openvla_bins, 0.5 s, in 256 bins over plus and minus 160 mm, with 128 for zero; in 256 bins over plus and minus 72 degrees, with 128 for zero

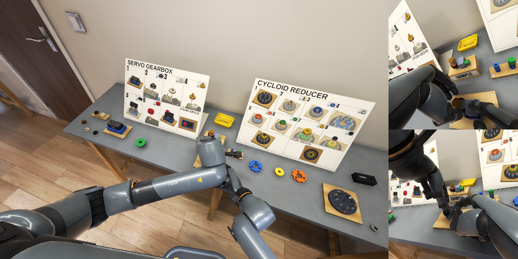R 68 183 669, -77 12 63, 35 -74 57, 0, tips 35 77 94, 30 110 121, 6 40 65, -13 38 59. L 52 105 701, 0 64 77, 12 76 -64, 26, tips 17 -25 124, 25 -68 125, 6 -68 124, -13 -40 67. Base. Camera 670, 0 -64 -77

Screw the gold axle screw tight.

128 128 128 128 128 128 0 128 128 128 128 128 128 128 128 128 128 128 128 128 130 131 128 129 129 0 130 111 123 127 137 126 128 136 125 128 128 126 128 128 128
